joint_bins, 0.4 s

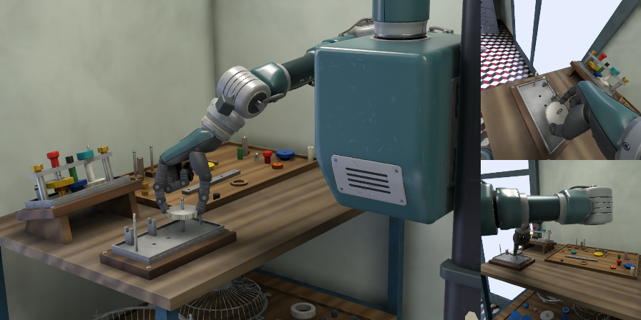R joints 90 44 -100 124 -120 49 -118, 447 29 73, -13 21 -97, 83 55 1, 30, tips 16 14 125, 15 75 126, 7 45 63, -10 43 56, -22 42 51. Torso joints 628. Camera -471 956 518, 62 -74 -27, -77 -64 -3

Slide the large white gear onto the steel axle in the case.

123 126 128 128 116 132 141 41 128 128 128 128 128 128 128 128 128 128 128 128 128 128 128 128
